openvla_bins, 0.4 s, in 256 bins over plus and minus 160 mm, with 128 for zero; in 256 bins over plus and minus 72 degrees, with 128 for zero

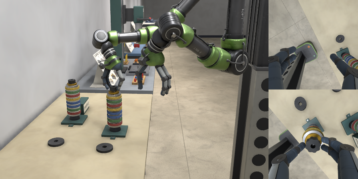R -101 -15 1383, 1 96 29, -83 -15 53, 40, tips 0 -29 146, 12 29 147, -12 28 147. L 66 -5 1044, 1 95 30, -79 -18 59, 90, tips 0 54 145, 12 -53 146, -12 -53 147. Base. Camera 631, -1 -96 -29

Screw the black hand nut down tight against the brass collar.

128 128 128 128 128 128 62 128 127 128 128 122 128 128 125 128 128 128 128 128 128 128 181 128 128 128 128 128 128 128 128 128 128 128 128
